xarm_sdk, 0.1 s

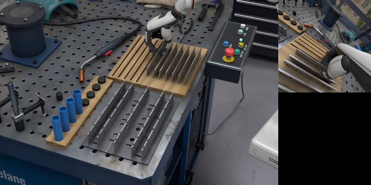R 749 -47 55, -4 -1 -100, 95 30 -4, 10, tips 21 51 177, 34 82 178, 9 82 178, -14 57 94, -31 55 84. Base. Camera -189 1246 1129, 49 -60 -63, -78 -63 0
arm.set_servo_cartesian([749.5, -47.4, 55.2, -177.7, -0.1, 107.2])
arm.set_gripper_position(60)
arm.move_thumb(21.1, 51.1, 176.5)
arm.move_index(33.6, 81.9, 177.9)
arm.move_middle(9.1, 81.9, 178.2)
arm.move_ring(-14.0, 56.9, 93.8)
arm.move_little(-30.6, 55.4, 84.4)
base.move(0.0, 0.0, 0.0)

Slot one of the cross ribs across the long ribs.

arm.set_servo_cartesian([749.5, -47.6, 53.7, -177.8, 0.0, 107.2])
arm.set_gripper_position(57)
arm.move_thumb(21.2, 51.3, 176.6)
arm.move_index(33.6, 81.1, 177.9)
arm.move_middle(9.1, 82.8, 178.3)
arm.move_ring(-14.0, 57.0, 93.5)
arm.move_little(-29.6, 55.3, 84.0)
base.move(-0.2, -0.1, 0.0)
